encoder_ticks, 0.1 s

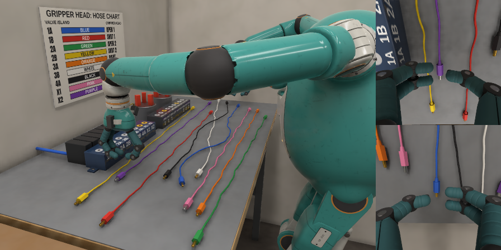R joints 63 97 -72 106 96 -69 19, 378 -463 59, 1 0 -100, 100 8 1, 21, tips 0 -21 129, 12 18 131, -12 18 131. L joints 69 65 -62 79 87 -84 23, 523 357 51, 1 -2 -100, -100 8 -1, 18, tips 0 20 128, 12 -15 130, -12 -15 130. Torso joints 486. Base. Camera 97 968 391, 34 -88 -32, -93 -36 -1
2763,3154,1233,3251,3146,1260,2261,21,0,-21,129,12,18,131,-12,18,131,2835,2793,1343,2948,3037,1093,2307,18,0,20,128,12,-15,130,-12,-15,130,486,0,0,2048

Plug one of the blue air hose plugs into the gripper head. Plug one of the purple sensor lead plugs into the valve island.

2752,3151,1228,3241,3140,1273,2265,19,0,-21,128,12,17,131,-12,17,131,2835,2793,1342,2948,3037,1093,2307,18,0,19,129,12,-18,131,-12,-18,131,486,0,0,2048
